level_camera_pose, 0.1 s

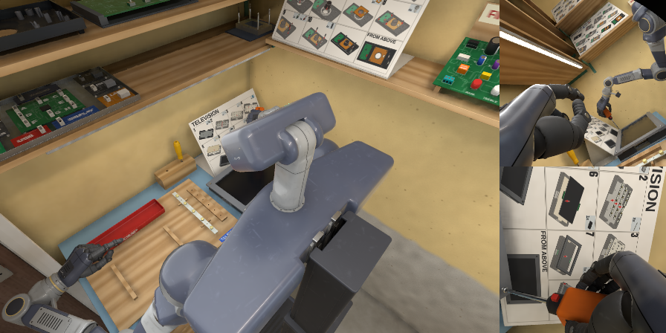R 40 822 1081, 28 69 67, -95 9 30, 36, tips 15 20 124, 21 71 125, 4 71 125, -13 71 121, -28 70 110. L -423 784 386, 57 54 62, -37 84 -40, 0, tips 33 -78 95, 28 -109 122, 5 -40 64, -10 -37 59, -22 -38 55. Base. Camera 1828, 0 72 69, 100 1 0
R510705520528569567405509530036t500500500i500500500m500500500r500500500l500500500 L394696346557554562463584460000t500500500i500500500m500500500r500500500l500500500 B500500500

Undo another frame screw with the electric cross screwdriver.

R510708520528570565405510530021t507539486i499481495m500491498r500496500l501496499 L394696347557554562463584460000t500501501m500500501r500500501l500500501
